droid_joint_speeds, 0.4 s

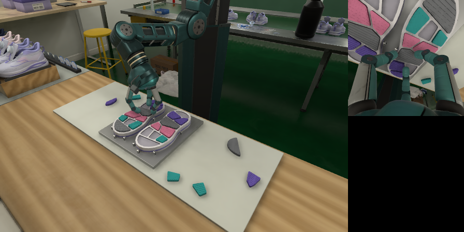R joints 66 19 80 41 -107 84, 304 -328 885, 0 0 -100, -76 -65 0, 44, tips 0 -30 153, 26 15 153, -26 15 152. Torso joints 785. Base. Camera 934 -347 1300, -79 15 -59, 19 98 -1

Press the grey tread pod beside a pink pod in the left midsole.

[0.01, 0.06, -0.07, 0.13, 0.15, -0.12, 0.71, 0.000, 0.000, 0.000, 0.000, 0.000, 0.000, 0.000, 0.000, 0.000, 0.000, 0.000, 0.000, 0.000]
